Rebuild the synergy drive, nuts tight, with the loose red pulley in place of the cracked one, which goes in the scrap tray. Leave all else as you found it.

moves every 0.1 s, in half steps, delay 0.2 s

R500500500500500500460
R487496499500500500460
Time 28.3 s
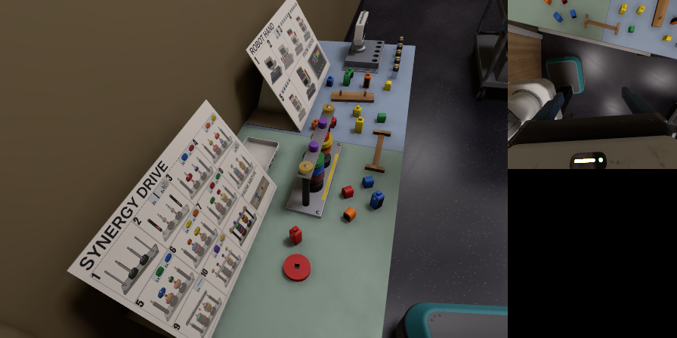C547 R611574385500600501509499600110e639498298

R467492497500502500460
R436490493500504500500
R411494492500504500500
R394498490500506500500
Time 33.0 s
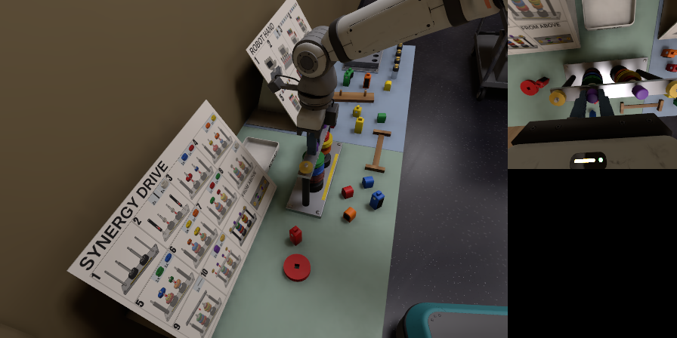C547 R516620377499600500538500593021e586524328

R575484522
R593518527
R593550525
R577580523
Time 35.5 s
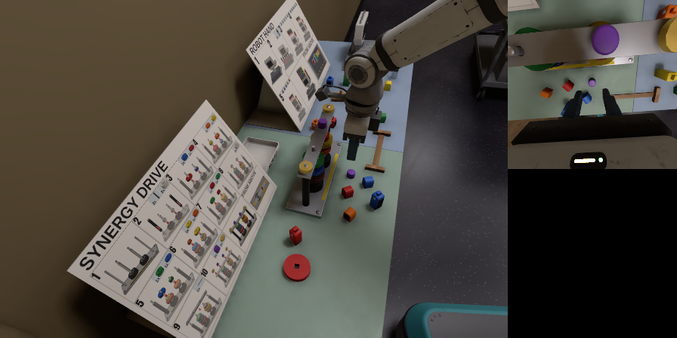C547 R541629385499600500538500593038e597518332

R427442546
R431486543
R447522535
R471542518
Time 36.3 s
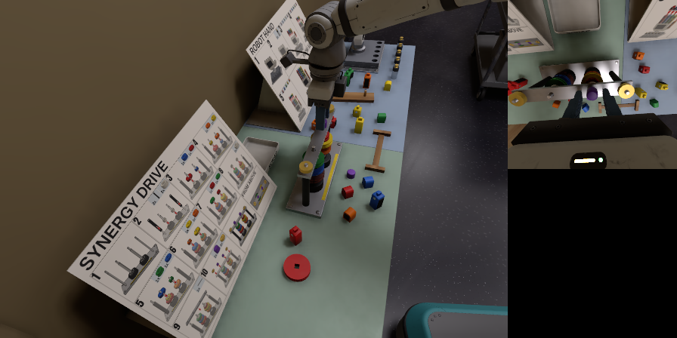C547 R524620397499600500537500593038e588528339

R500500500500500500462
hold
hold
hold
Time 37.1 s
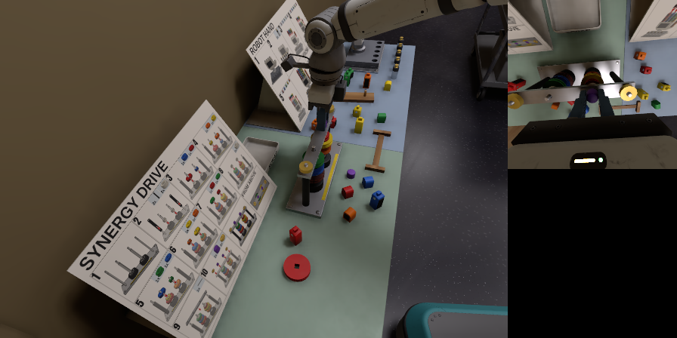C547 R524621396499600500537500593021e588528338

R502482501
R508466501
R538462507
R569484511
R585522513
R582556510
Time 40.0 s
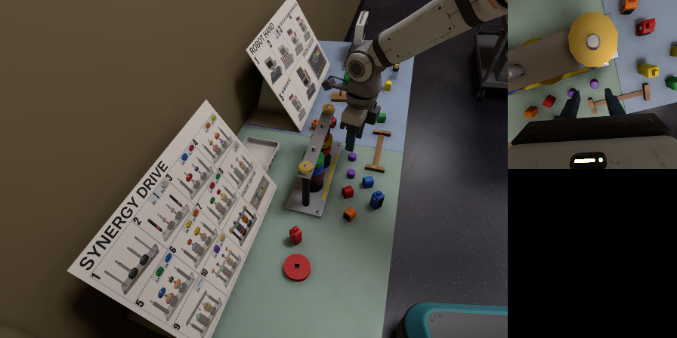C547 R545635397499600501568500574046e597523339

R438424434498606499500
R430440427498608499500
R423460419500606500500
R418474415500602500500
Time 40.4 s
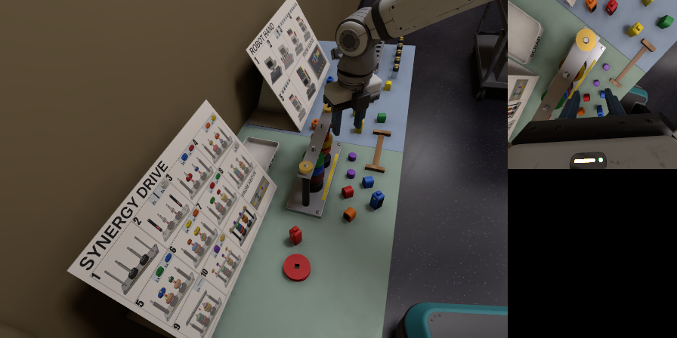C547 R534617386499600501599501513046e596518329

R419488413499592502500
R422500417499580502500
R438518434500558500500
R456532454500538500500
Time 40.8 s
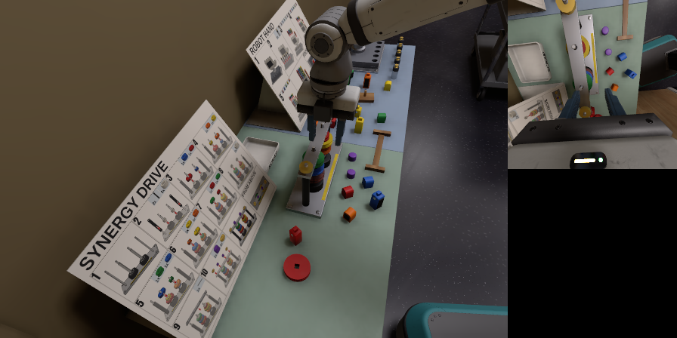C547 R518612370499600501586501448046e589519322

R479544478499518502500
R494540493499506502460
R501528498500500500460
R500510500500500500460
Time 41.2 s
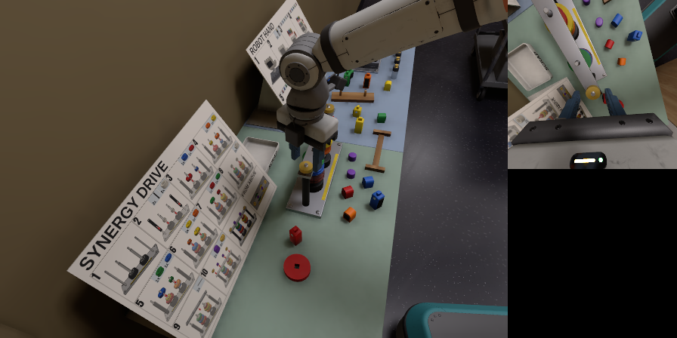C547 R510619362499600501571501430046e584522321

R500500500500500500460
R502498501500500500467
hold
hold
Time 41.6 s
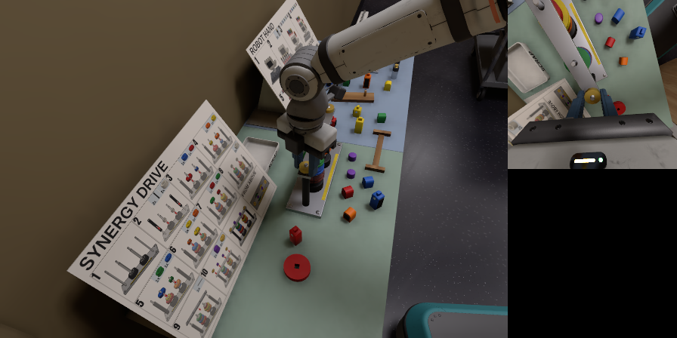C547 R510621361499600501571501430027e583523321

hold
R501498503500474500500
R501498503500444500500
R501498503500412500500
R501498503500392500500
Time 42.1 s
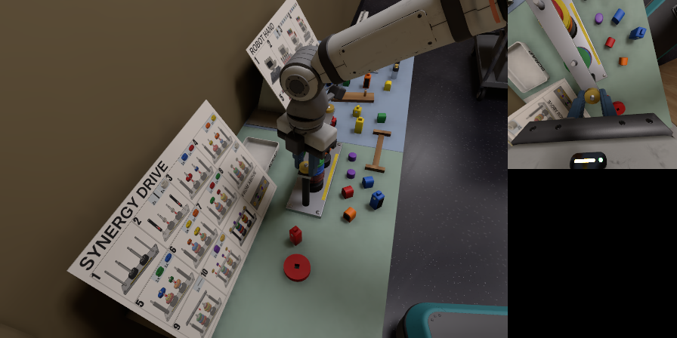C547 R510621361499600501578501437027e583522321

R501498503500380500500
R499498502500378500500
R499498502500378500500
R499498502500378500500
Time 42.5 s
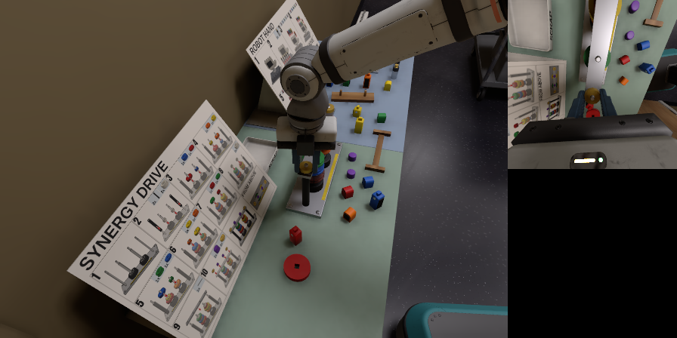C547 R510621361499600501600501506027e583522321

R499498502500378500500
R499498502500378500500
R499498502500378500500
R499498502500378500500
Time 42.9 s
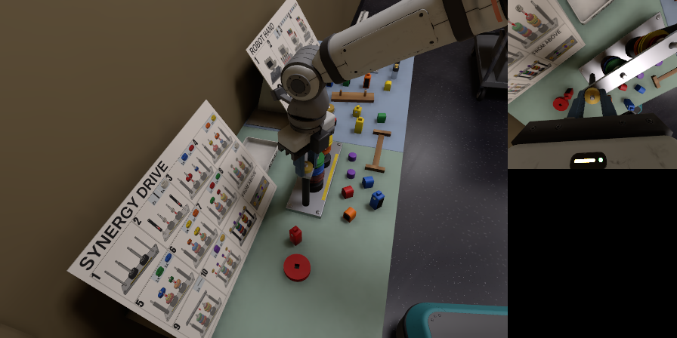C547 R510621361499600500563501577027e584522321

R499498502500378500500
R499498502500378500500
R499498502500378500500
R499498502500378500500
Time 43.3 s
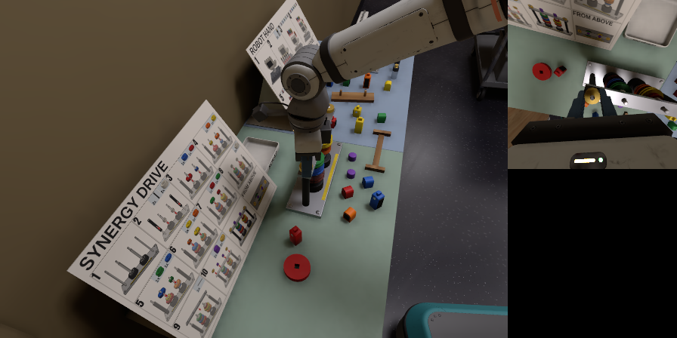C547 R510621361499600500486500599027e584522322

R500498500500378500500
R500498500500378500500
R500498500500378500500
R500498500502380501500
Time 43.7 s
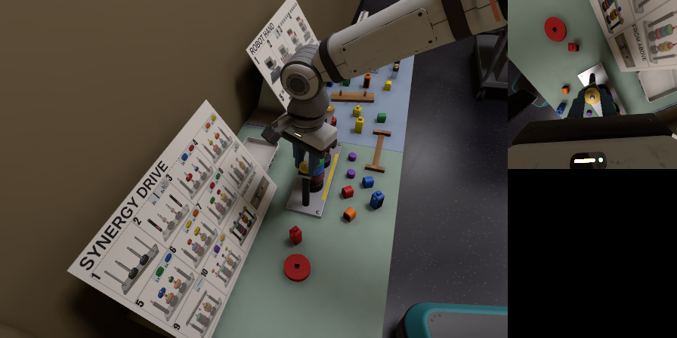C547 R510621362499600500417499556027e583522322

R500498500502380501500
R500498500500384500500
R500498500500398500500
R500498500500422500500
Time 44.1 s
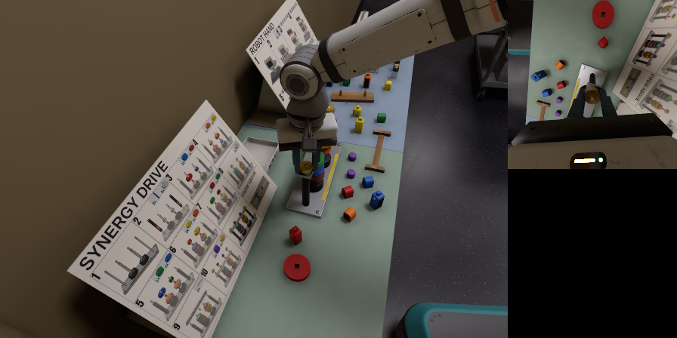C547 R510621362499600500403499476027e583523322

R500498500500454500500
hold
hold
hold
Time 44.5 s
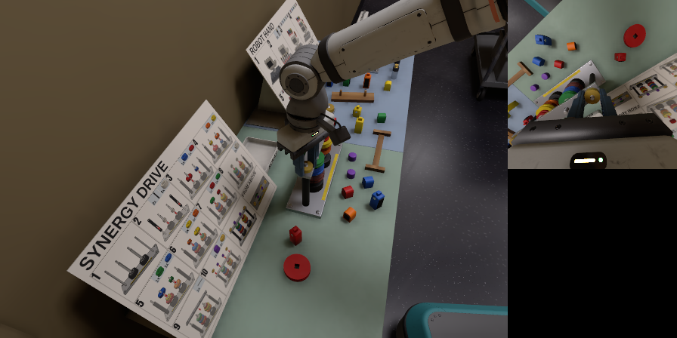C547 R510621362499600500424500435027e583523322

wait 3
R502496501
hold
hold
R502496501500500500510
hold
hold
R500500500
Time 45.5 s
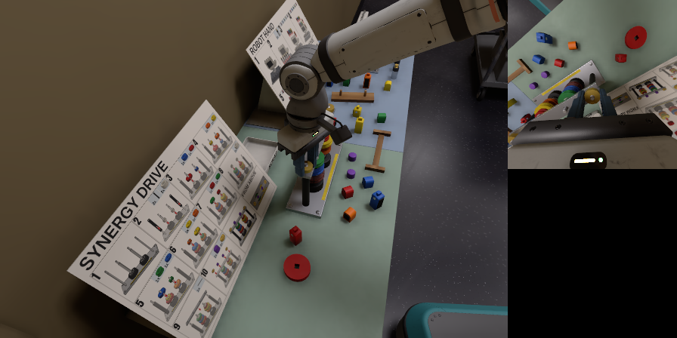C547 R510621362499600500424500435031e583522321

R498502499500514500500
R500500500500540500500
R500500500500572500500
R500500500500598500500
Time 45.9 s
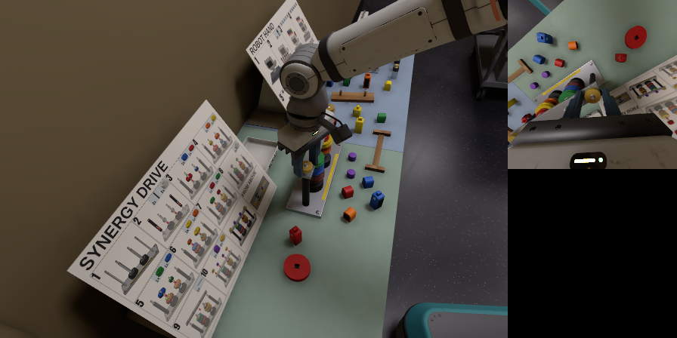C547 R510621362499600500420500440037e583522322

R500500500500614500500
R501498498500620500500
R501498498500622500500
R500500500500622500500
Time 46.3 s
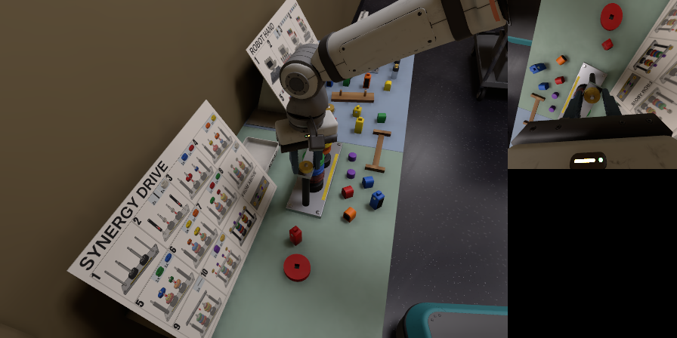C547 R510621362499600500400499504037e583522322

R500500500500620500500
R502500501500620500500
R500500500500622500500
R500500500500622500500
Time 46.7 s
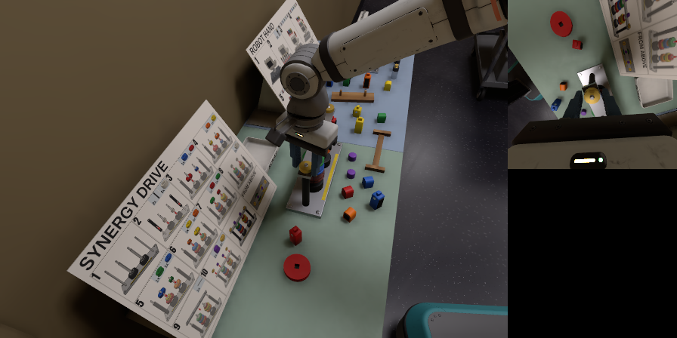C547 R510621362499600500436499576037e584522321

R500500500500622500500
R500498500500620500500
R500498500500620500500
R500500500500620500500
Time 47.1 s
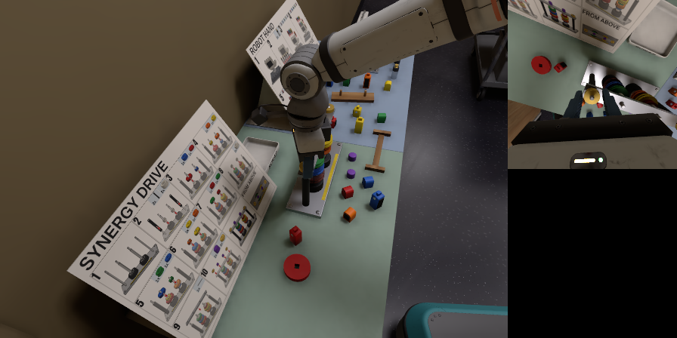C547 R510621362499600501514500599037e584522321

R502500501500622500500
R502500501499622502500
R500500500499622502500
R501500498500622500500
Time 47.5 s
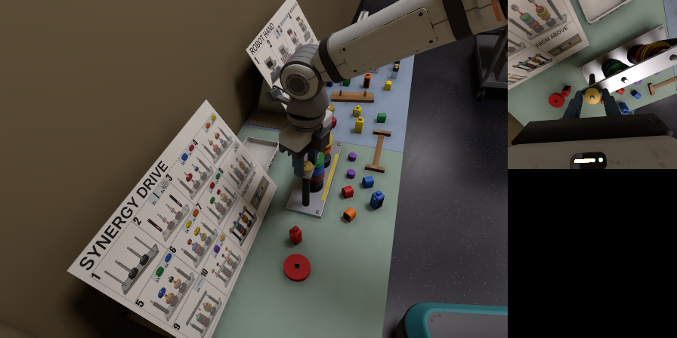C547 R510621362499600501583500556037e584522321

R501500498500620500500
R500498500500620500500
R500498500499622502500
R500500500500622500500
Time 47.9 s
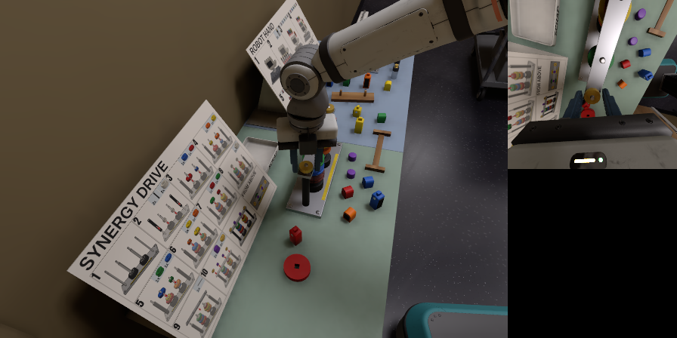C547 R510621362499600501597501477037e584522321

R500500500500622500500
R500500500500620500500
R500498500499610502500
R500498500500592500500
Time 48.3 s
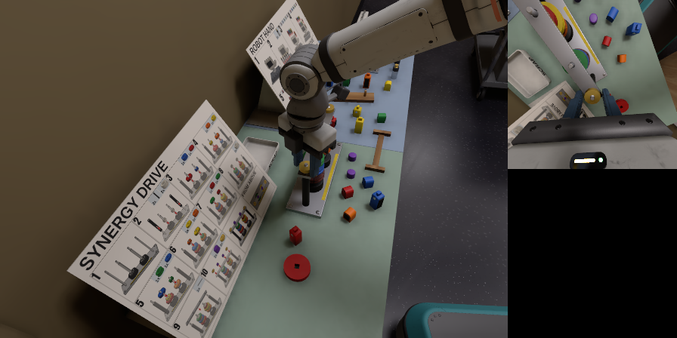C547 R510621362499600501547501412037e583522321

R500500500500562500463
R500500500500530500500
hold
hold
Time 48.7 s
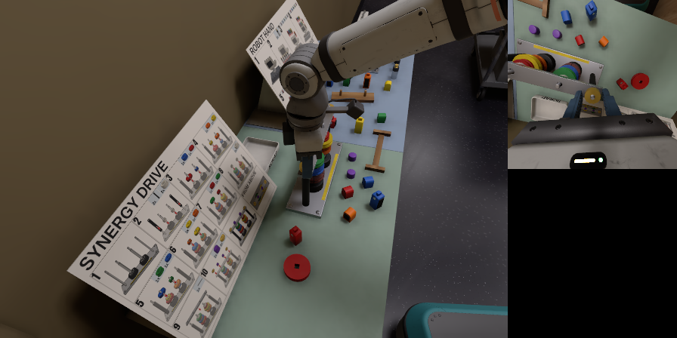C547 R510621362499600500493500400036e583522321

hold
hold
R502500501502486501500
R502500501502460501500
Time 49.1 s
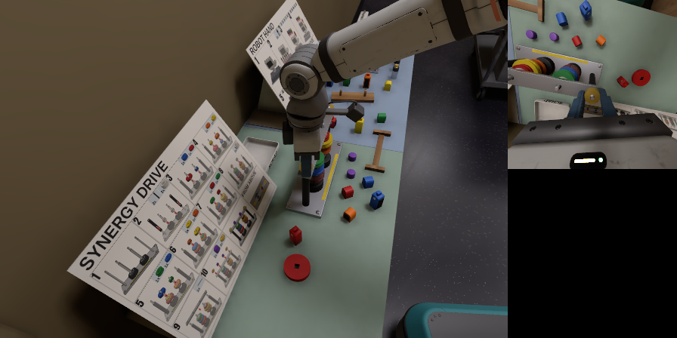C547 R510621361499600500492500400027e583522321

R502500501500428500500
R502498501500402500500
R502498501500386500500
R502498501500378500500
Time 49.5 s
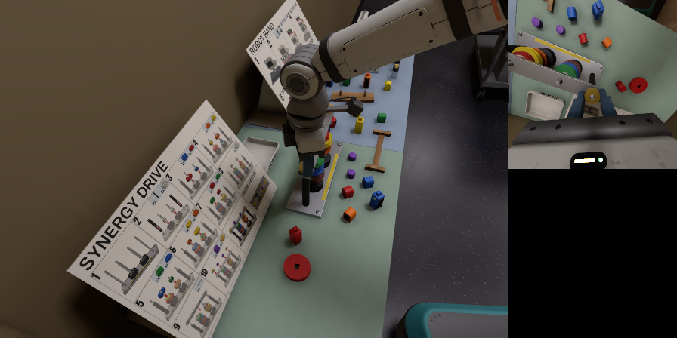C547 R510621361499600500525500403027e584522321

R501498503500378500500
R501498503502378501500
R501498503502378501500
R501498503500378500500
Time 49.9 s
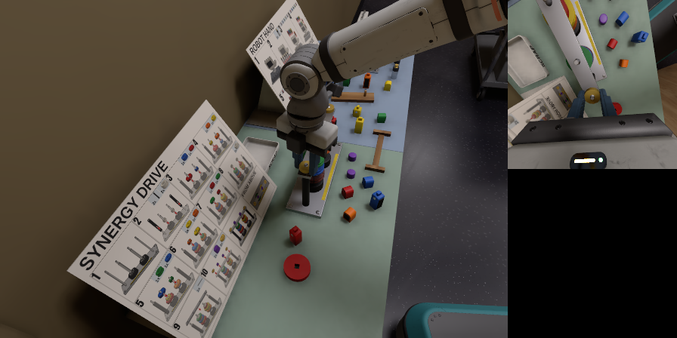C547 R510621361499600500588501452027e584522321

R499498502502378501500
R499498502502378501500
R499498502500378500500
R499498502500378500500
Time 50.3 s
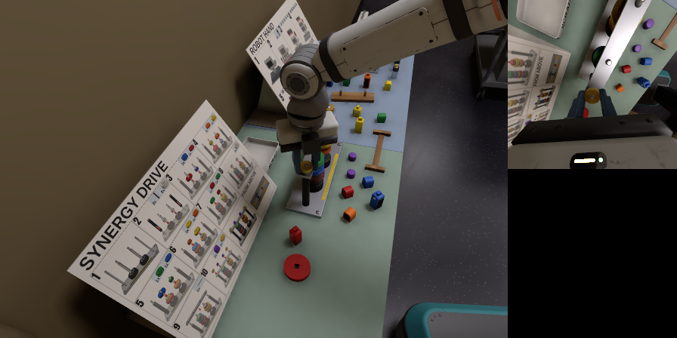C547 R510621361499600500594501534027e584522321

R499498502500378500500
R499498502500378500500
R499498502500378500500
R499498502500378500500
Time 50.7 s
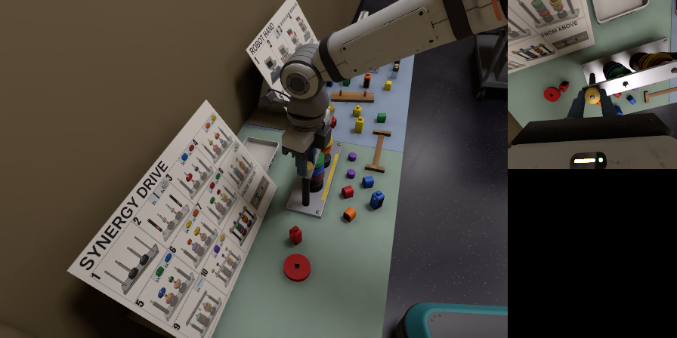C547 R510621361499600500538500593027e584522321

R499498502500378500500
R500498500500378500500
R500498500500380500500
R500498500500380500500
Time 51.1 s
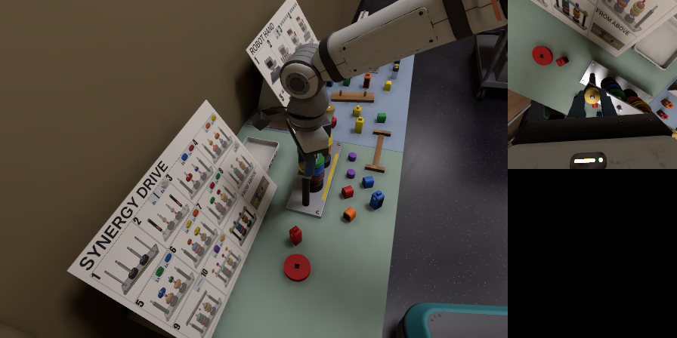C547 R510621361499600500457500590027e584522321

R500498500500378500500
R500498500500378500500
R500498500500378500500
R500498500500378500500
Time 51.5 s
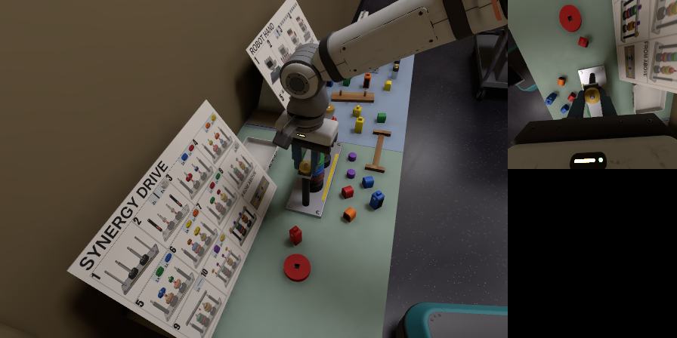C547 R510621362499600500404499528027e584522321

R500498500500390500500
R500498500500408500500
R500498500500438500500
R500498500500470500500
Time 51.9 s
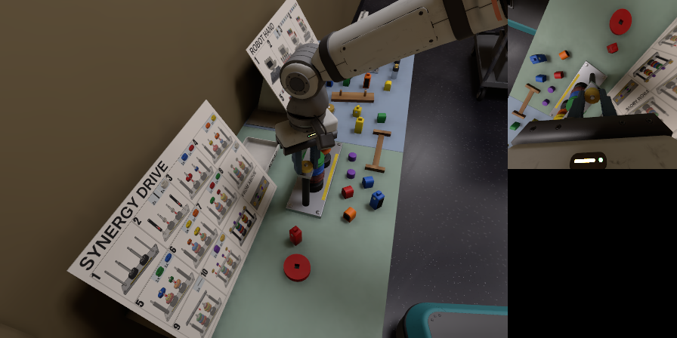C547 R510621362499600500412499452027e584522321

hold
hold
R502498501500500500510
hold
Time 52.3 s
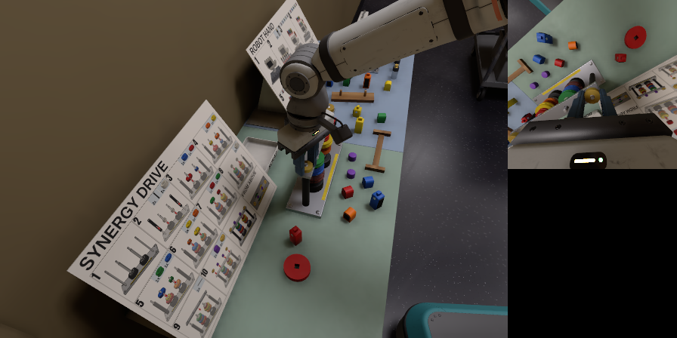C547 R510621362499600500424500435027e584522321

hold
R500500500
R500500500500504500500
R500500500500526500500
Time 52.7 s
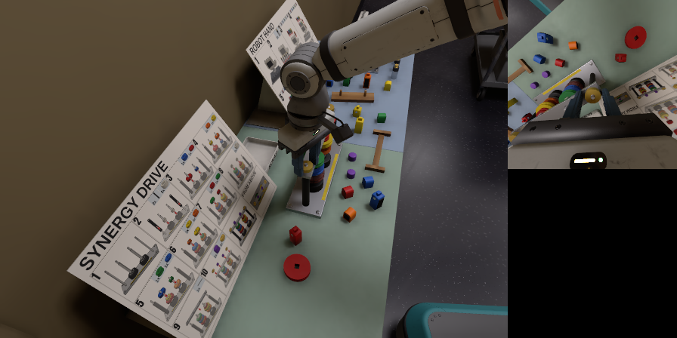C547 R510620362499600500424500435037e584522321

R500500500500554500500
R500500500500586500500
R500500500500608500500
R500500500500618500500
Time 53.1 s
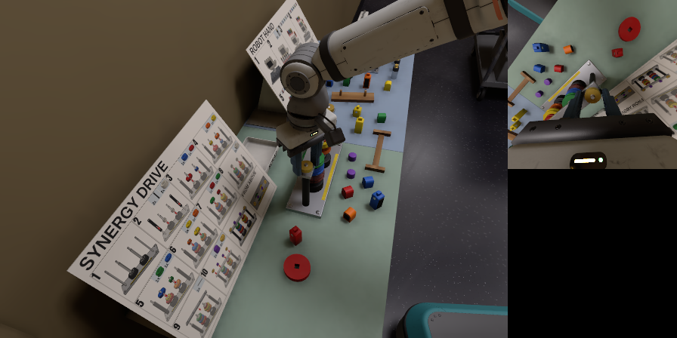C547 R510621362499600500407499464037e584522321

R500500500500622500500
R500500500500622500500
R501498498500622500500
R501498498500620500500
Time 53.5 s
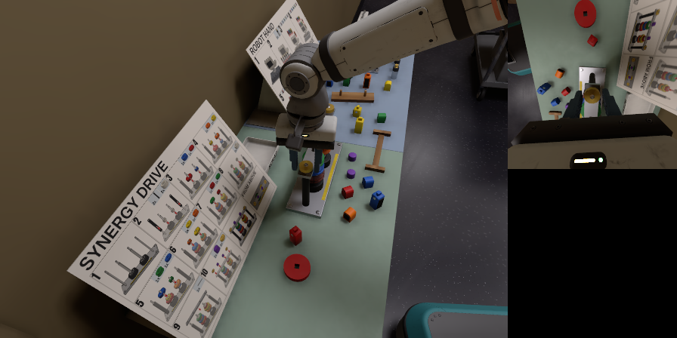C547 R510621362499600500410499544037e584522321

R500500500500620500500
R500500500500622500500
R500500500500622500500
R500498500500622500500
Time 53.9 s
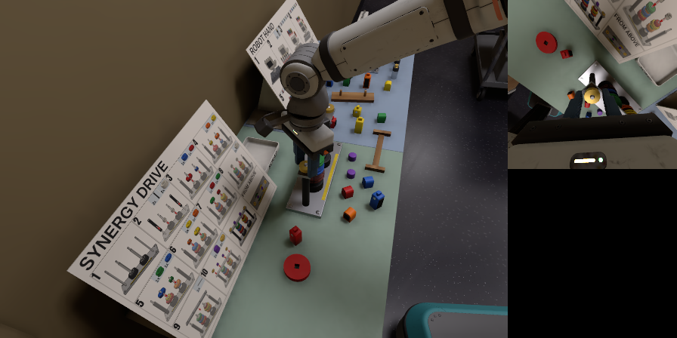C547 R510621362499600500472499596037e584522321

R500500500500620500500
R500500500500620500500
R502500501499620502500
R500500500499622502500
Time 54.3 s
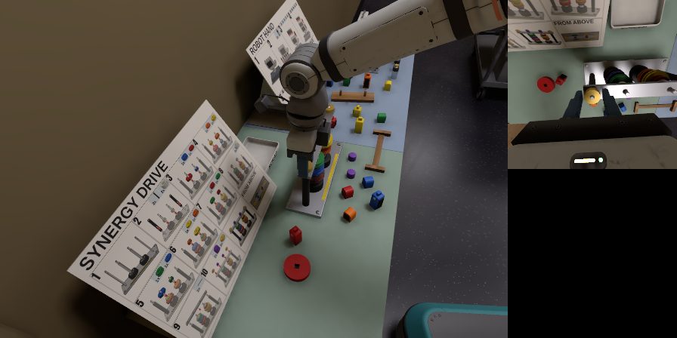C547 R510621362499600500553500585037e584522321

R500500500500622500500
R500500500500622500500
R500498500500622500500
R502498501500622500500
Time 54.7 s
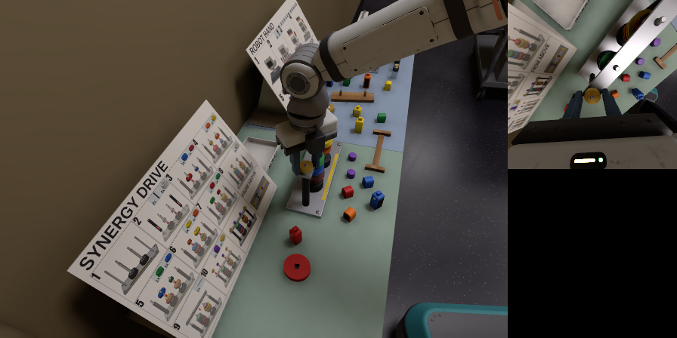C547 R510621362499600501598501518037e584522321

R500500500500620500500
R500500500500620500500
R500500500500620500500
R502498501500622500500
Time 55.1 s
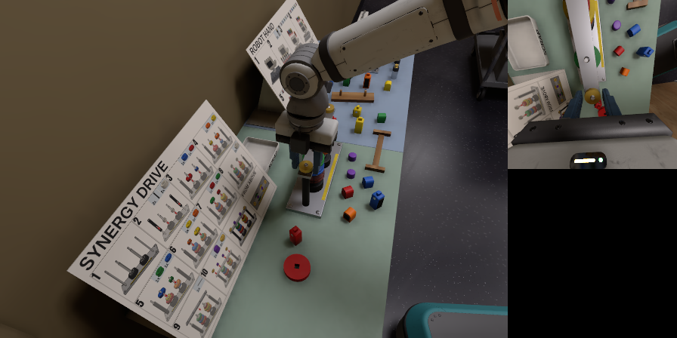C547 R510621362499600501579501439037e583522321

R500500500502618501500
R500498500502602501500
R501500498500578500463
R500500500499546502500
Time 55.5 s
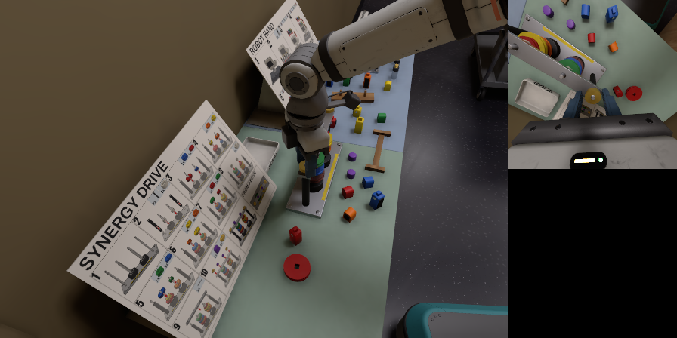C547 R510621362499600501512501401037e583522321

hold
hold
R499498502500496500500
R499498502500472500500
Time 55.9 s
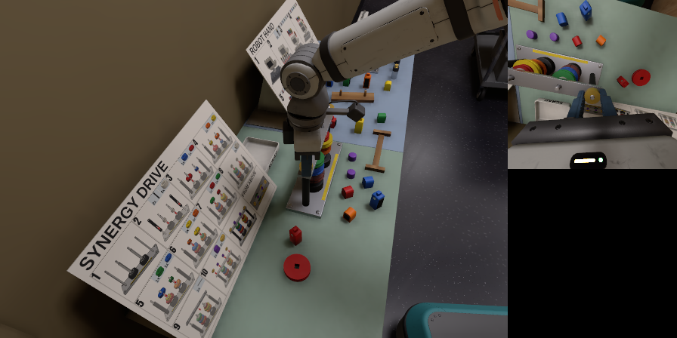C547 R510621361499600500492500400027e584522321

R499498502500444500500
R499498502500412500500
R499498502500392500500
R499498502500380500500
